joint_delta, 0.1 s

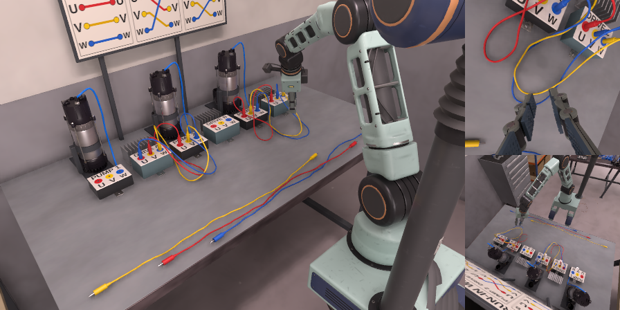R joints 18 26 -4 94 -20 40 -49, 568 -286 131, 24 -36 -90, 60 -67 43, 25. Torso joints 243. Base. Camera -204 596 715, 65 -51 -56, -63 -77 -4

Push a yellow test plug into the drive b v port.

R433484478551401530506500 B500500500
